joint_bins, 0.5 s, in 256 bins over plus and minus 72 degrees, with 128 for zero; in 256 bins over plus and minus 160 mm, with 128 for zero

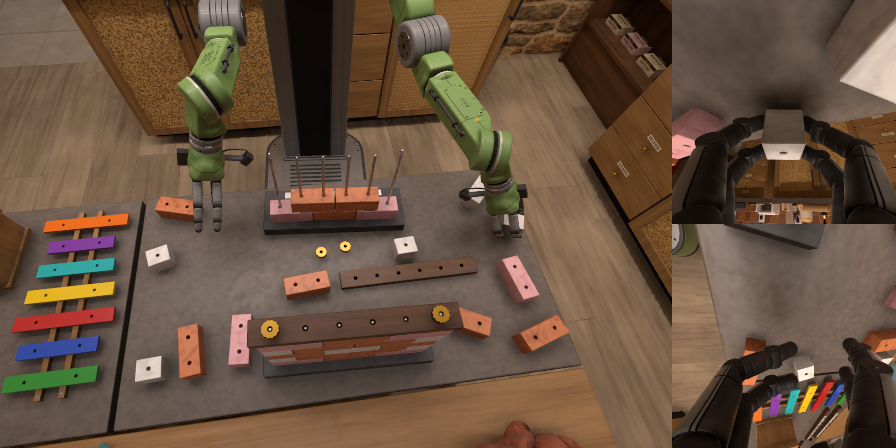R joints -3 -12 63 58 23 -115 26, 563 -239 109, 25 -24 -94, 95 22 20, 51, tips 19 7 138, 18 74 147, -18 74 146, -18 7 134. L joints 17 14 34 43 -2 -84 -9, 605 473 36, 19 51 -84, -94 35 0, 33, tips 19 24 146, 18 -25 146, -18 -25 146, -18 25 145. Torso joints 722. Base. Camera 995 10 782, -48 5 -88, 5 100 2

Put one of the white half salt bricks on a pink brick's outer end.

128 128 128 128 128 128 128 104 128 128 128 128 128 128 128 128 128 128 128 128 128 124 138 133 134 115 128 37 128 128 128 128 128 128 128 128 128 128 128 128 128 128 128 128
